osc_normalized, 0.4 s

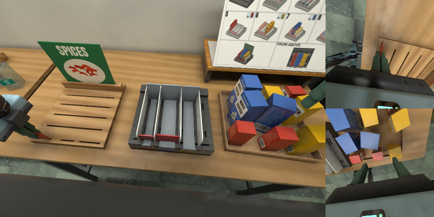R 411 -341 1032, 0 0 -100, -1 -100 0, 70. L 348 420 881, 0 0 -100, 100 -1 0, 2. Base. Camera 196 6 1275, 58 5 -81, 8 -100 0

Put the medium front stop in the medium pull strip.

[0.000, 0.000, 0.000, 0.000, 0.000, 0.000, -0.27, 0.004, 0.001, 0.049, 0.000, 0.000, 0.000, 1.00, 0.000, 0.000, 0.000]
